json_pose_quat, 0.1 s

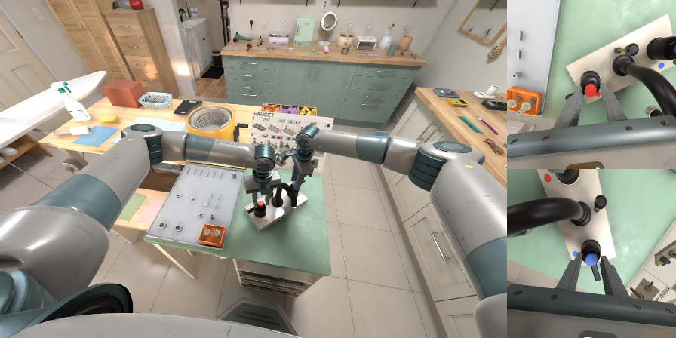R 662 -86 119, 1 0 -100, 95 31 0, 38. L 533 52 119, 0 -1 -100, 42 -91 0, 39. Base. Head 10 48. Camera 135 14 777, 66 12 -75, 17 -98 0
{"right": {"position": [0.662, -0.086, 0.119], "rotation": [0.002, 0.589, 0.808, 0.002], "gripper": 0.038}, "left": {"position": [0.533, 0.052, 0.119], "rotation": [0.003, 0.977, 0.215, -0.002], "gripper": 0.039}, "base": [0.000, 0.000, 0.000], "head": [0.175, 0.838]}

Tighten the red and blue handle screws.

{"right": {"position": [0.662, -0.085, 0.119], "rotation": [-0.001, 0.302, 0.953, 0.001]}, "left": {"position": [0.534, 0.052, 0.119], "rotation": [-0.001, 0.858, 0.513, -0.001]}}
